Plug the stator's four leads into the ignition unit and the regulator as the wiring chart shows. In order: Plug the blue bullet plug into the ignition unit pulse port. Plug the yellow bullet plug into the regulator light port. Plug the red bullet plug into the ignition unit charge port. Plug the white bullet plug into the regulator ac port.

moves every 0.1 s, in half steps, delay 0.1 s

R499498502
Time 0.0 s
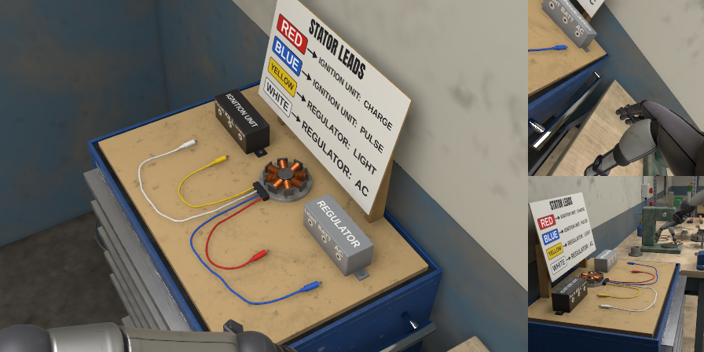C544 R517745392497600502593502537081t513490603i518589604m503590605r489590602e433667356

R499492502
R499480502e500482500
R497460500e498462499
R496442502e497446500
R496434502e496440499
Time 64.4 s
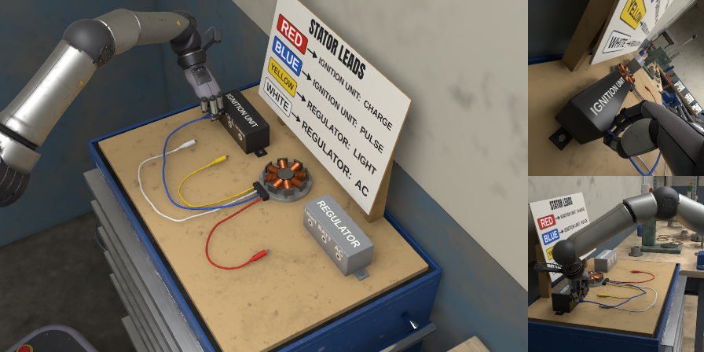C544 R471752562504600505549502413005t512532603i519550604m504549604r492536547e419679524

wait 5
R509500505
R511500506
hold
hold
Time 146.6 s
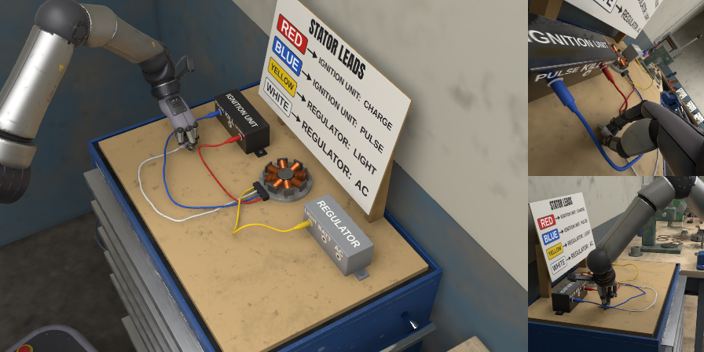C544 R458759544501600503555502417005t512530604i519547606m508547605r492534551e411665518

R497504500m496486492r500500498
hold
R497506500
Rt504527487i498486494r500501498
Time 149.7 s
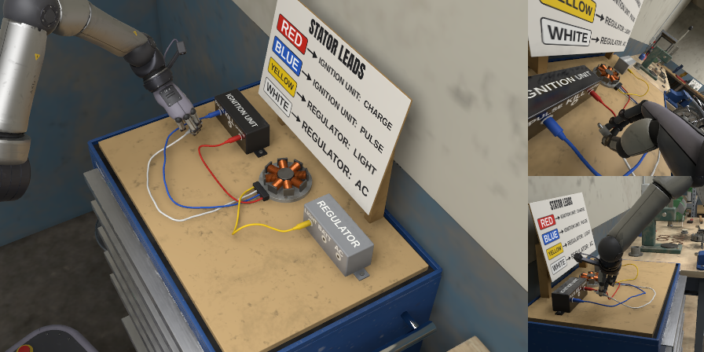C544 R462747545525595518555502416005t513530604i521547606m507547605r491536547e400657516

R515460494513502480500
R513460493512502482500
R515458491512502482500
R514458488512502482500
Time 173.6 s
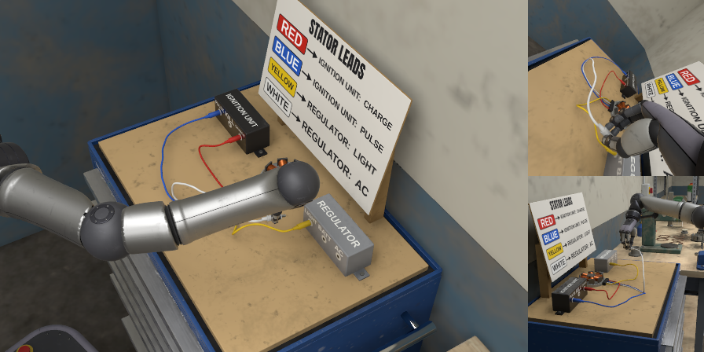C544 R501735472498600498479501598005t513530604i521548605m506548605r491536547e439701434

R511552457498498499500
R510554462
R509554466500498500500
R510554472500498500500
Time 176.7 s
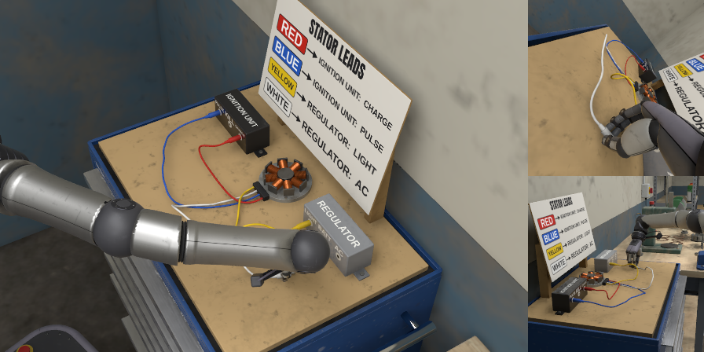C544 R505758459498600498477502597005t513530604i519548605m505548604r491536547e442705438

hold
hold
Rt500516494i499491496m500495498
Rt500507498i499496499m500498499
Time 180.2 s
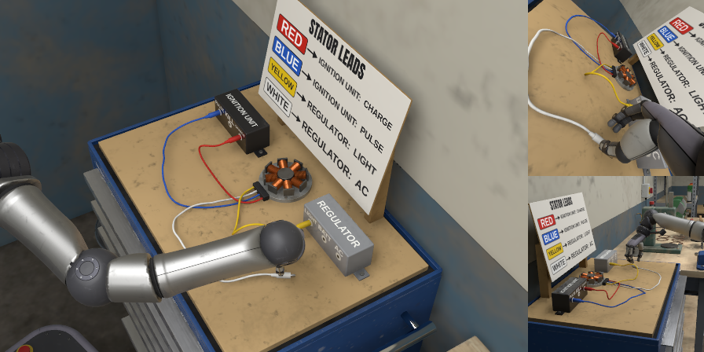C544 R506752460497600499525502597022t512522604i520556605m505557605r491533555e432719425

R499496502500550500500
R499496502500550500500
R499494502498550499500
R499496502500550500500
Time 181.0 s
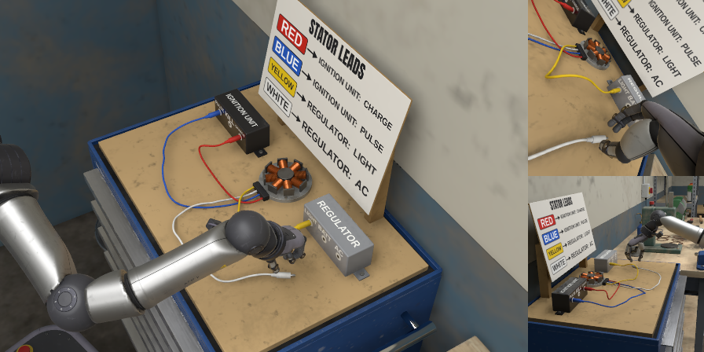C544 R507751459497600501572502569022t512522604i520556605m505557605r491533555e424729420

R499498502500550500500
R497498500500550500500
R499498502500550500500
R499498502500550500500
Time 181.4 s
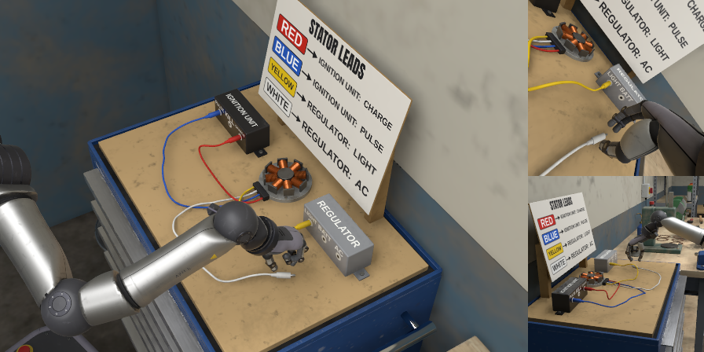C544 R508751459497600501588502547022t512522604i520556605m505557605r491533555e421730419

R498498503498550499500e497504500
R498498503498550499500
R498498503501550498500
R499498502501550498500
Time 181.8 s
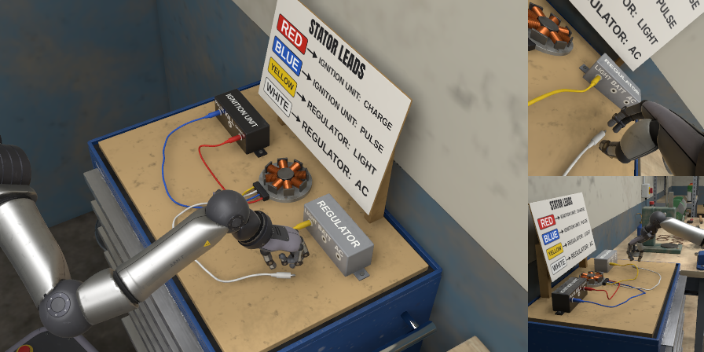C544 R508751458498600502598502521022t512522604i520556605m505557605r491533555e421730418

R499498502500550500500
R499498502500550500500
R498500503500550500500
R498500503500550500500
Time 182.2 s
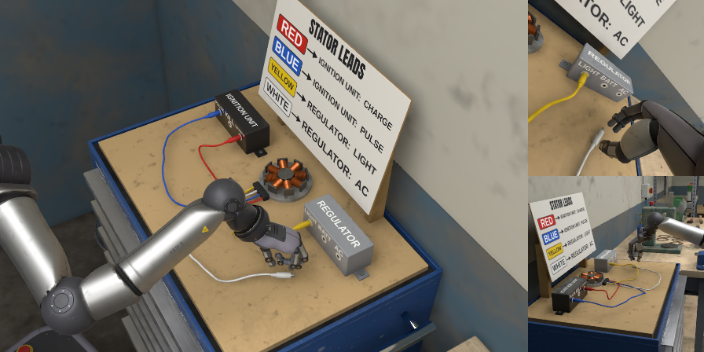C544 R509750458499600503600502493022t512522604i520556605m505557605r491533555e422729419

R499500502500550500500
R499500502500550500500
R499500502498550499500
R497498500498550499500
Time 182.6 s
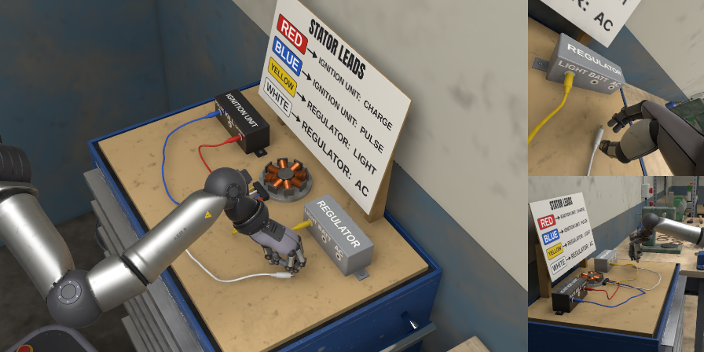C544 R509751457499600503594502466022t512522604i520556605m505557605r491533555e424726420

R497498500498550499500
R499498502500550500500
R499500502500552500500
R499500502500552500500
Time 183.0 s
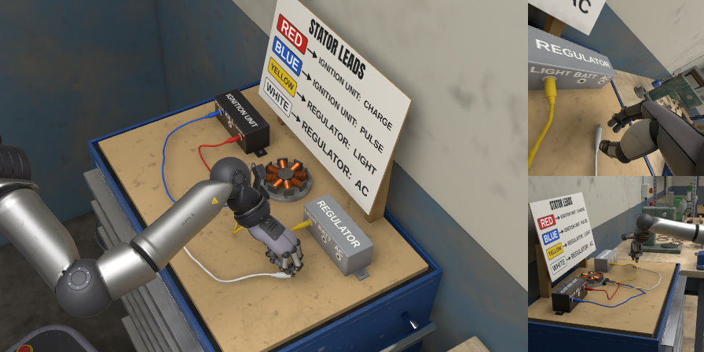C544 R509751456500600503581501442022t512522604i520556605m505557605r491533555e428722422

R497500500500550500500
R497500500500550500500
R497500500500550500500
R499502502500550500500
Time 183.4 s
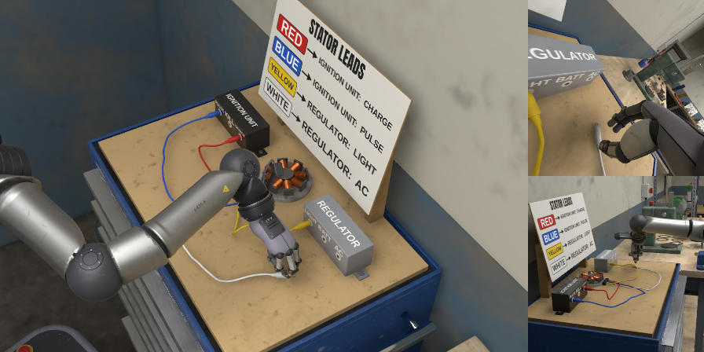C544 R508751455501600503562502421022t512522604i520556605m505557605r491533555e433716425

R499504502500550500500
R499504502500550500500
R499506502500550500500
R499506502500550500500
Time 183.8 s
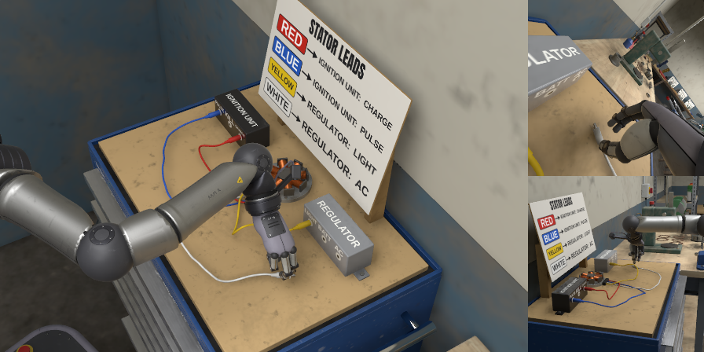C544 R508752455502600503538502407022t512522604i520556605m505557605r491533555e437709430

R499508502500548500500
R499506502500544500500
R499506502500536500500
R499502502500528500500
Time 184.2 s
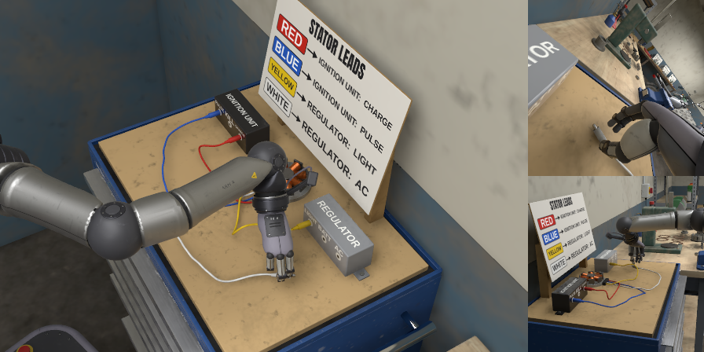C544 R508754454503600502512502401022t512522604i520556605m505557605r491533555e441703436

R497502500500520500500
R497500500
hold
hold
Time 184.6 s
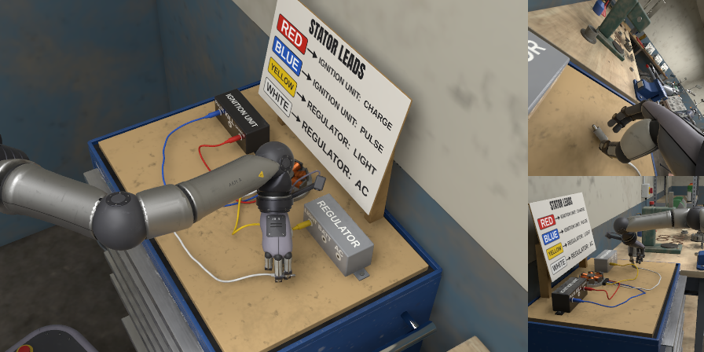C544 R507754454503600502502502400022t512522604i520556605m505557605r491533555e443701439

hold
hold
hold
R500498500
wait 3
R497500500
R497502500
R497506500498502499500
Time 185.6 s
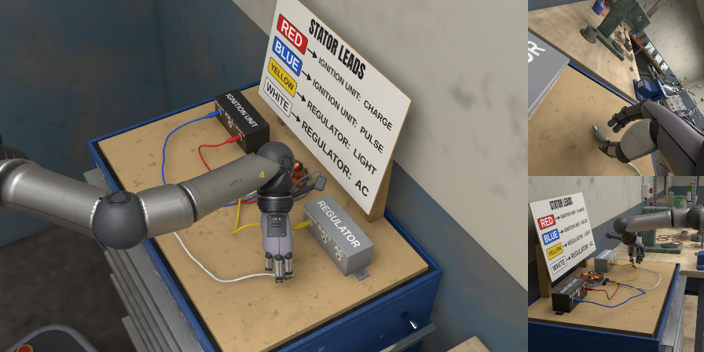C544 R508754454503600502501502400022t512522604i520556605m505557605r491533555e443701439

R500508500
R500510500
R500510500500502500500
R499510502
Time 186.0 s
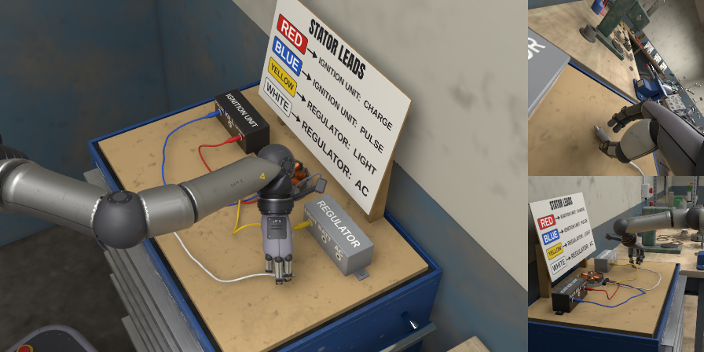C544 R508756454503600501501501400022t512522604i520556605m505557605r491533555e443701440

R499508502500502500500
R499506502
hold
R497500500
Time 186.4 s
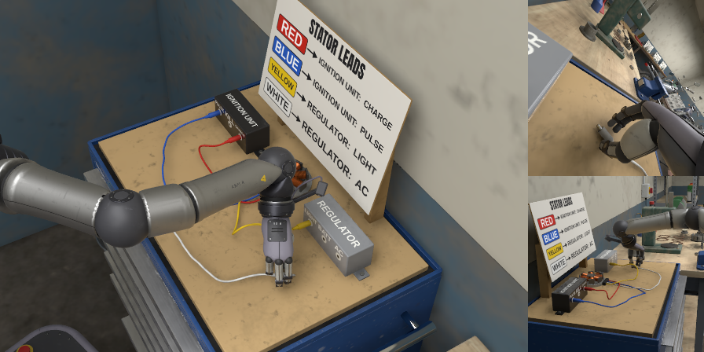C544 R508757454503600501500501400022t512522604i520556605m505557605r491533555e443701440

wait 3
R499500502
R498504503t501505499i500498499m500497499
R496508502t500502500i500498500m500498500
R496510502t501506499i500497499m500497499r500500499
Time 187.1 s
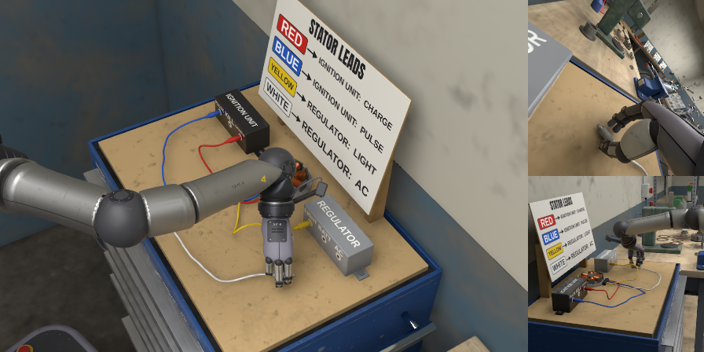C544 R508758454503600501500501400021t512523604i520556605m505557605r491533555e443701440

R497510500t501511497i500495499m500495498r500500498
R497508500t500498500i500501500m501500500r500501500
R498508499t500502500i500499500m500499500
R500506500t499493502i500503501m500502501r500500501
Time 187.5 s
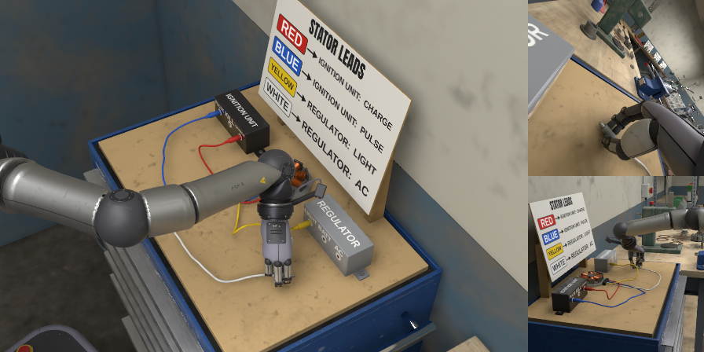C544 R507759454503600501500501400010t513530603i520552604m505552604r491534554e443702440

Rt499493502m500502501
R500504500t499492502i501504501
Rt499491503i501504502m500503502
Rt499490503i501504502
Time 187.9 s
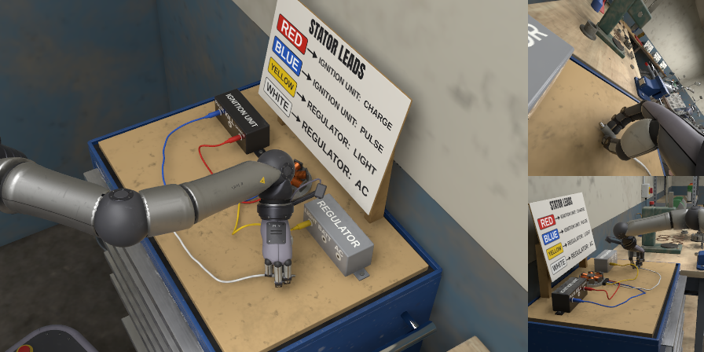C544 R508759454503600501500501400012t513529603i519553604m505553604r491534555e443701440

R499506502t499490502
Rt499490501i500503501
hold
hold
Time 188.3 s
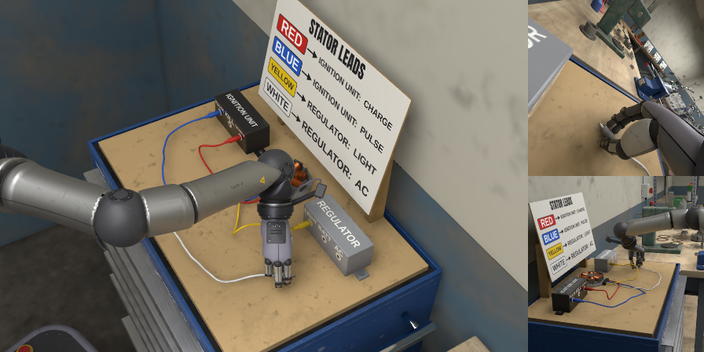C544 R508759454503600501499501400018t513525605i520555606m505555606r491534555e443701440

Ri500502500
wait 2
Rt500505500i500494500m500494500
R499506502t500506500
Ri500493499
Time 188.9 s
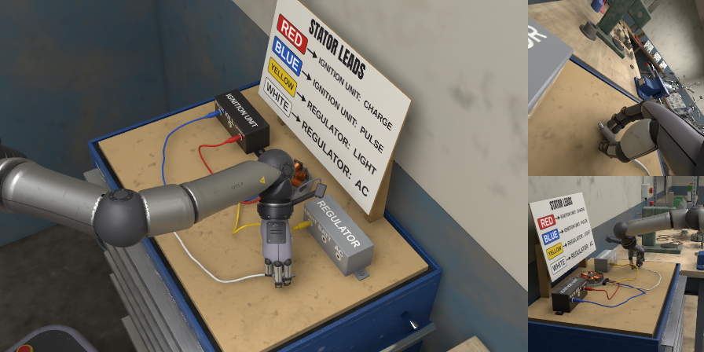C544 R508759454503600501500501400021t512522605i520556606m505555606r491534555e443701440

R499506502t500508499i500491499m500494499
Rt500507500i500491499m500494500
R499504502t500504500i500494500m500496500
Rt501506498i499497498m500497498
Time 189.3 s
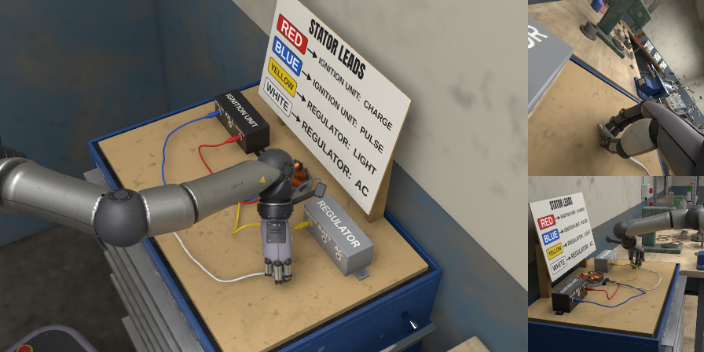C544 R507759454503600501500501400008t512527605i521548606m505548606r491534555e443701440

Rt502516494i498493497m500494496r500500498
Rt503525488i497489494m499490493
Rt503527488i497488495m499489494r500500497
Ri497487495m499488494
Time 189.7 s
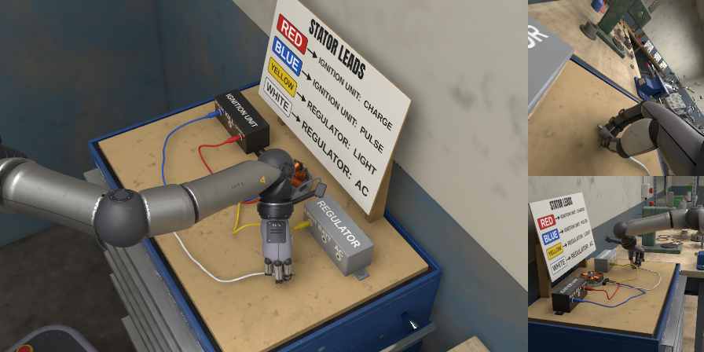C544 R507759454503600502500502400006t512528605i520547605m506547605r491534554e443701440

R498504499r500500498
Rr500500498
Rr500500498
hold
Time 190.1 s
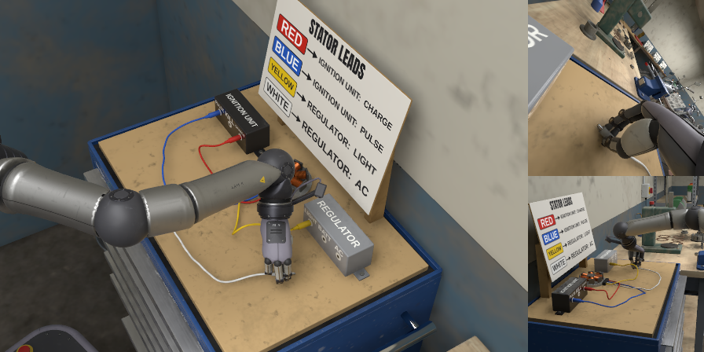C544 R507759454503600501499501400005t512529604i521546606m506547605r491534551e443701440

R500506500t504526489r500501498
hold
hold
R500504500r500501498
hold
hold
R500506500
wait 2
R500502500
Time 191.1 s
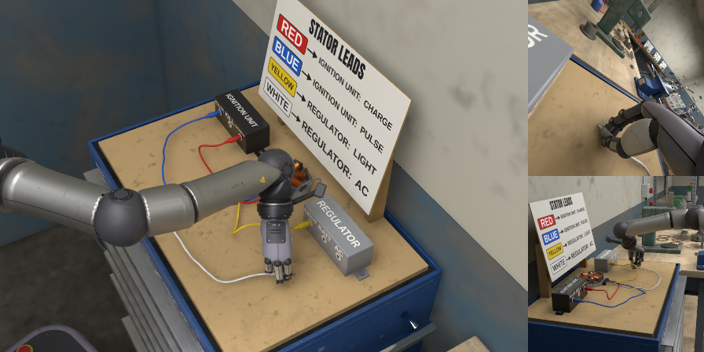C544 R507759454503600501499501400005t512528604i521546606m507547605r491535547e443701440

hold
R500500500
R500498500
R500496500
R500494500t505526489r500501500
R500492500
R499490502
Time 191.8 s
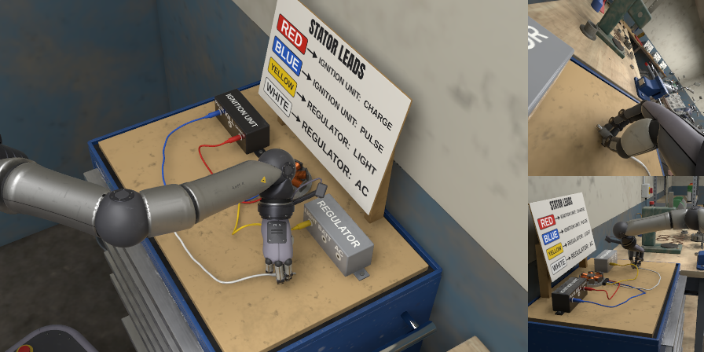C544 R508758454503600501500501400005t512529604i521546606m507547605r491536547e443701440

hold
hold
R499496502
hold
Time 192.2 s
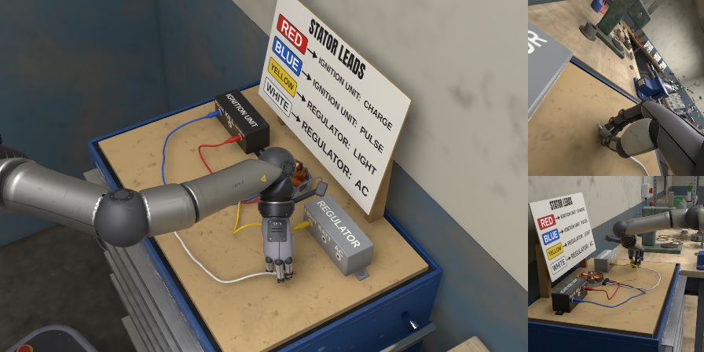C544 R508757454503600501500501400005t513529605i521546606m507547605r491536547e443701440

hold
R500494500500498500500
R502490501500494500500t505524490i496488495
R507484501500490500500i496489495
R512480502500486500500t504523490m498489494
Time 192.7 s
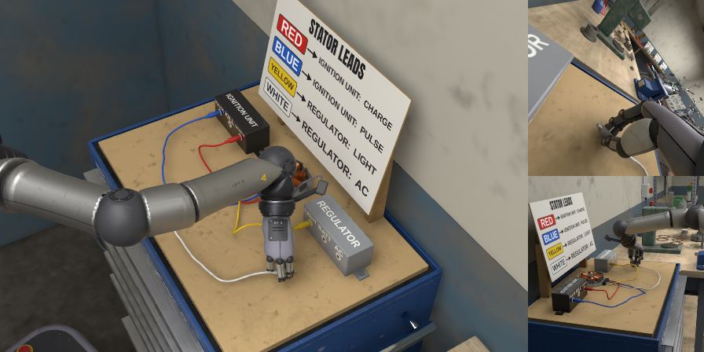C544 R508757454503600501501501400005t513529605i520547606m507547605r491536547e443701440

R516480500500482500500m498490495
R518482499500478500500
R520486498500476500500
R522488495500476500500
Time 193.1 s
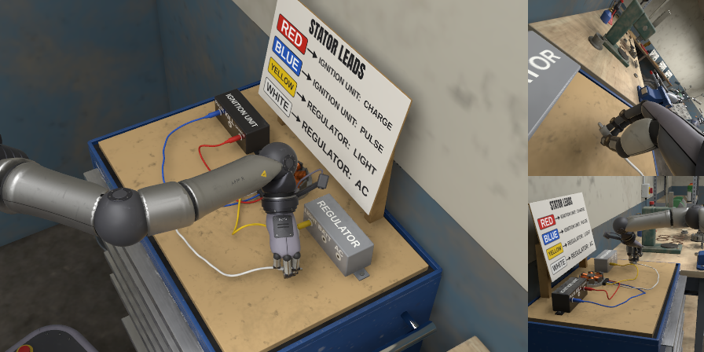C544 R511754454502600502511502401005t514529604i519548606m505546605r491536547e443700440

R523490493500476500500t502522491m499491496
R525490491500474500500
R525490491500474500500
R526490493501474498500
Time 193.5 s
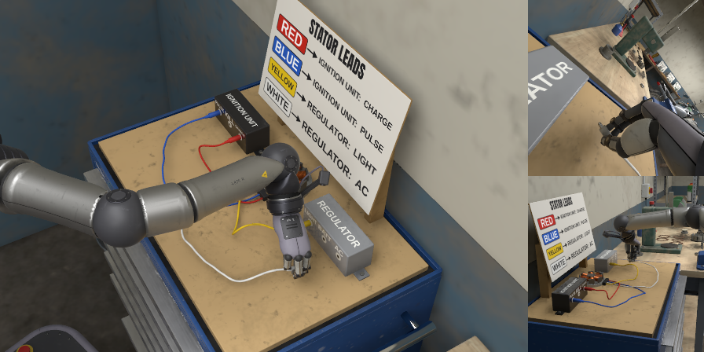C544 R516752453502600502525502403005t514529604i519548606m505546605r491536547e443700439

R525492494501474498500
R525494497501476498500
R524496501498478499500
R522498507498480499500t501522491
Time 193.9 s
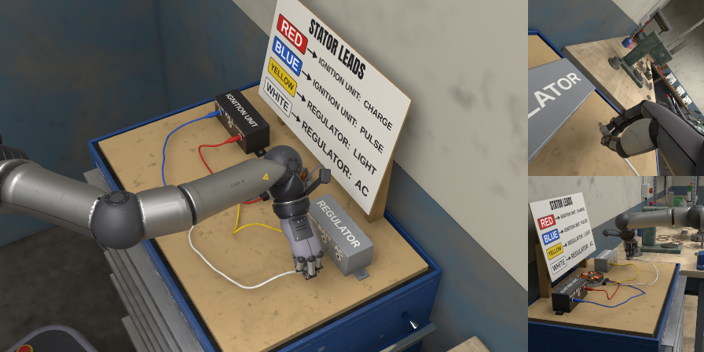C544 R520751452502600503538502407005t514529604i519548606m505546605r491536547e442701439

R523498510500484497500
R521498512501486498500
R520498511502490497500
R515498510501492498500
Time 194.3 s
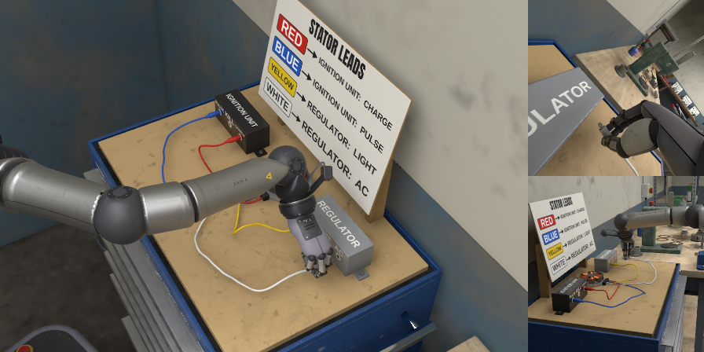C544 R524751454502600503546502411005t513529604i519548606m505546605r491536547e443700440

R511498509501494498500
R508498506
hold
R500498503t501521491i499488495
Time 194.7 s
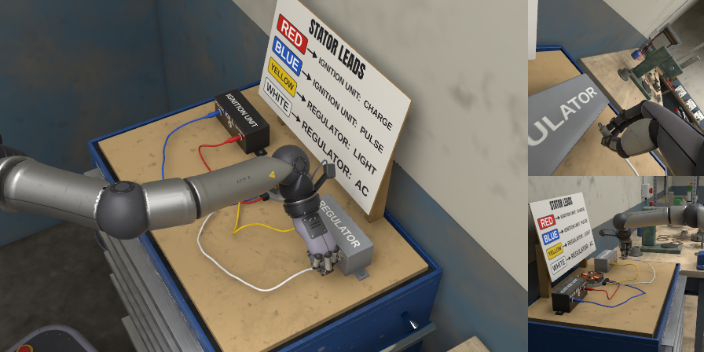C544 R527752455503600504549502413005t513529604i519548606m505546605r491536547e444699442

hold
hold
Ri498490496
hold
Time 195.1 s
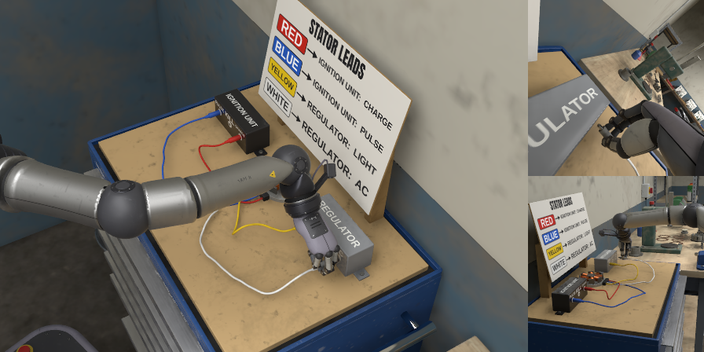C544 R527752455503600504549502413005t512529604i521547605m505547606r491536547e444699443

hold
R499498502t502525490i497489496m499489494
R502498504t502525489i497489495
R505498504500498500500i497488495m500488494
R508498506t503525489
